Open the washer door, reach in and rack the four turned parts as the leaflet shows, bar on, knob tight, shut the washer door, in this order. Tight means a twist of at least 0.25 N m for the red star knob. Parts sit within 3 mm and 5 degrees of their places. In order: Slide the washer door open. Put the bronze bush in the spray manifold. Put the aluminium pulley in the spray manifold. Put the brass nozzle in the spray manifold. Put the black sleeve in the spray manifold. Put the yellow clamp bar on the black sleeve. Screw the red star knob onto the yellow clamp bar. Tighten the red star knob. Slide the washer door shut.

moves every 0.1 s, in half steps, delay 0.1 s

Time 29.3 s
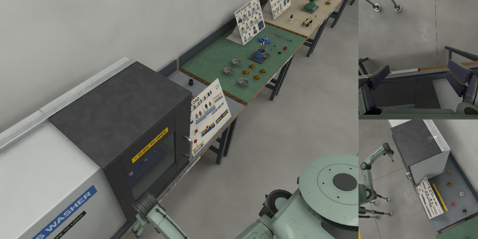C550 R468782338500600500425500434120e537757291

hold
E490501
E465504
E431507
E401511
E387512
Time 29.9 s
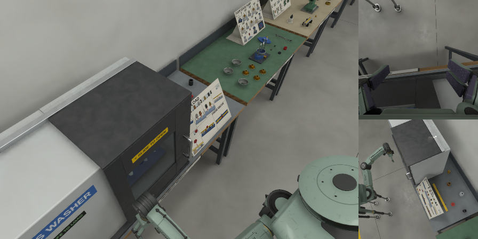C550 R468782338500600500425500434120e537757291

E391512
E415509
hold
hold
hold
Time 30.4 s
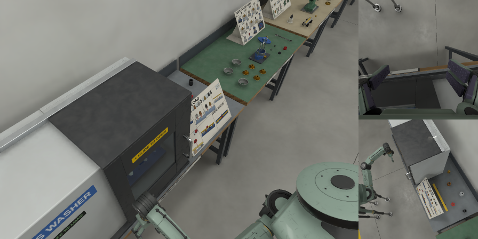C550 R468782338500600500425500434120e537757291

hold
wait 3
E505501
E526504
E557508
E586512
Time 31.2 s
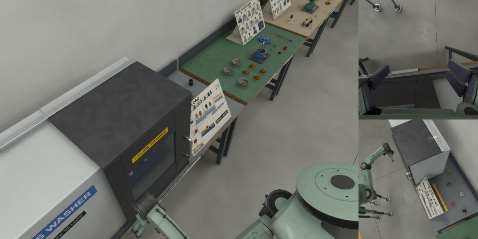C550 R468782338500600500425500434120e537757291

E599514
E590513
E562509
hold
hold
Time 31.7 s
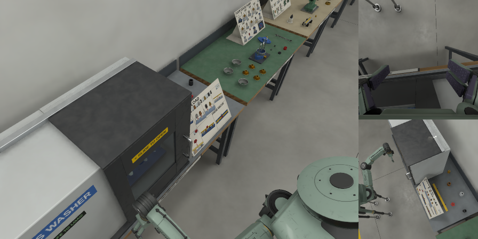C550 R468782338500600500425500434120e537757291

hold
hold
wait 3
R500494500e500494500
R500484500e500484500
R500478500e500478500
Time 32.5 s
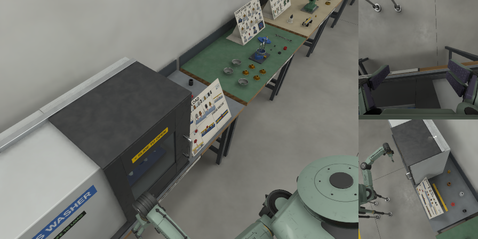C550 R468782338500600500425500434120e537757291

R500486500
hold
hold
hold
hold
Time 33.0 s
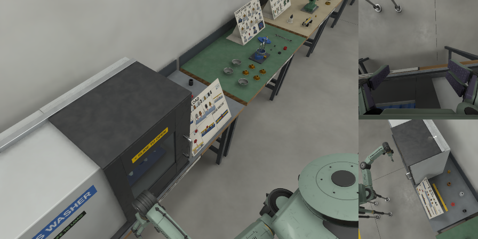C550 R468779337500600500425500434120e537754291

R505472514512500514460e521488478
R509444528523500530460e539490458
R520416540535498546460e552504442
R526406545542498556460e558528436
R530396547547498560460e559540437
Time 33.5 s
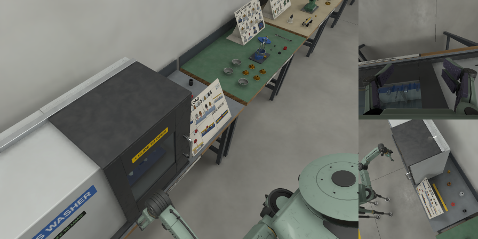C550 R470767344476596517426494433102e543753285

R530396547547496560460
R531398549548498559460
R531400549550500558467e531572471
R531398544553502558500
R530398543552504557500
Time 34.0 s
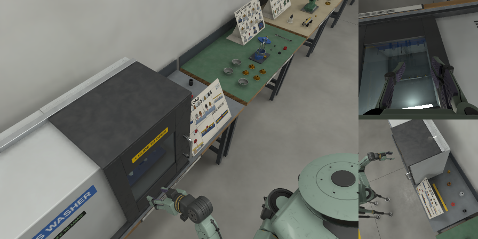C550 R478741356434557549433485427056e555766272

R526400541553506556500e500592507
R523402537555508554500e490594521
R522406531557510553500e482604534
R522408528558512552500
R520416522557514550500
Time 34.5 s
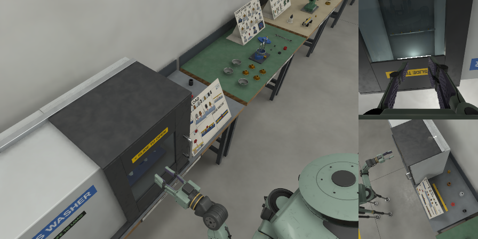C550 R485716365425494565435489424046e554789275

R524422520560514551500
R526436521559514549500
R532448524560514548500
R537464533561516545500
R544476542561518543500
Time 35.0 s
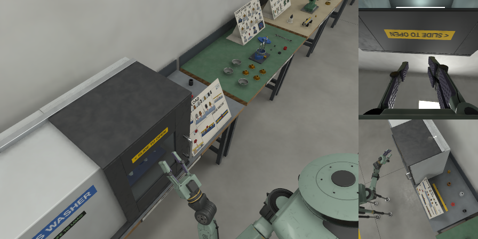C550 R492698371448434554429498430046e544817299

R551486545556518534500
R557488543551520528500
R560488537546520521500
R555488527545522515500
R555488520544526511500
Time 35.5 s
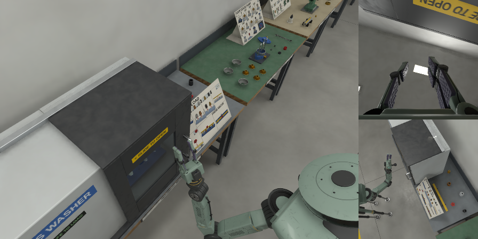C550 R506693380476406524417507444046e543836343

R549490515542530505500
R545496512542532500500
R540502511540532499500
R536514516541534496500e587498625
R534522518541536493500e597498611
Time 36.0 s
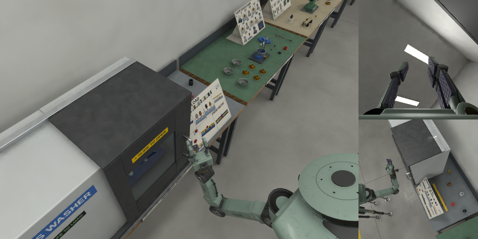C550 R518692383481402495406520473046e555838380

R537532525544536489500e609500597
R542544536546540485500e622502584
R545556544547540480500e635502567
R546564546548540474500e640500554
R545566544545538471500
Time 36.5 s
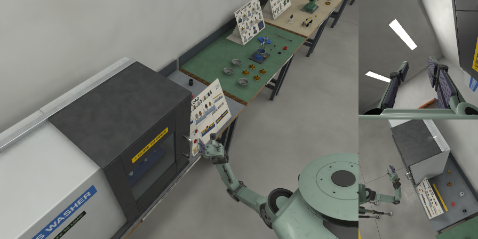C550 R528703391463413467407534516046e583839402

R545570547545538464500
R543576548545538456500
R537578550544538448500
R530578550540538443500
R520574547539538441500
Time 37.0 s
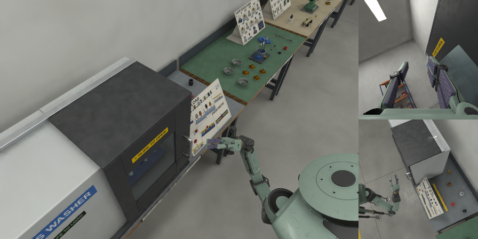C550 R539722403424450459436549560046e617836409

R515570543537536440500
R510564539535534439500
R507560534534532440500
R499558530537530440500
R493558525538530439500
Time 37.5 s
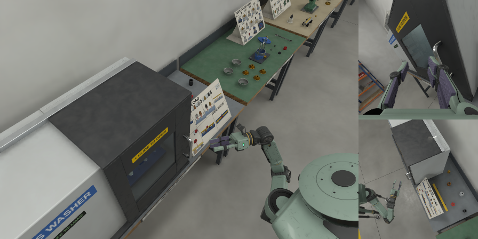C550 R542740414402508480486545588046e643817415

R484562516542528441500
R480568509546528444500
R480564502543522453500
R483552497534514464500
R489534495521508478500
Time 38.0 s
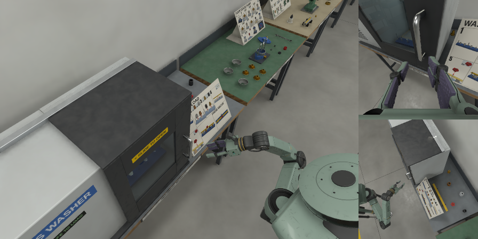C550 R538756417416553513521508597046e654786422

R495514496
hold
hold
R481500504
R459498507
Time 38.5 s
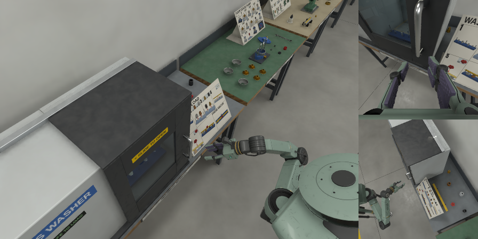C550 R536759416421558519524500597046e654780423

R444498510
R437498515
R437500515501500502500
R441504514
R449504511
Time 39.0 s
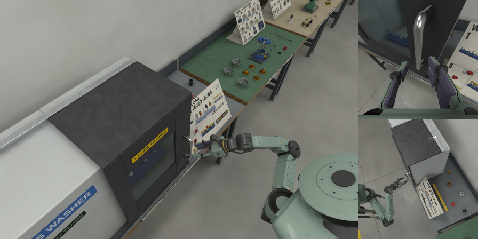C550 R521759419421558519523500597046e644774429

R461502510
R479502505
hold
R500500500
hold
R500500500500500500460
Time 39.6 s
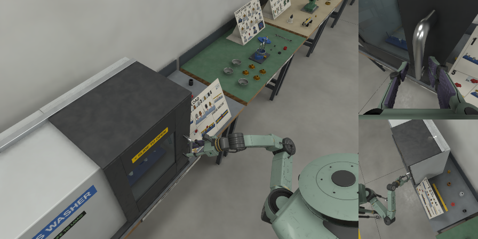C550 R515760421420557519523500597046e637772432

R500500500500500500460
R500500500500500500460
R500500500500500500460
hold
hold
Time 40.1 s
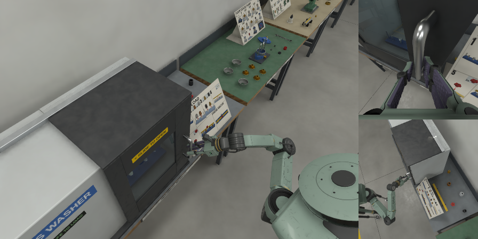C550 R515760421420557519523500597020e637772432

hold
hold
R498500497
R486500480
R470500460
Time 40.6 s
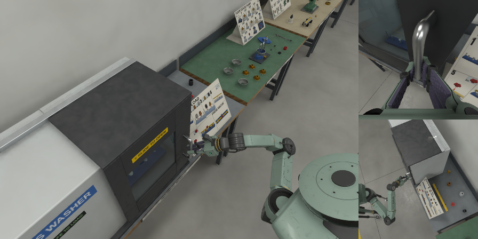C550 R515760421420557519524500597015e637772432

R447498435
R432498416
R427498409e407450516
R426498408e397454513
R423498407
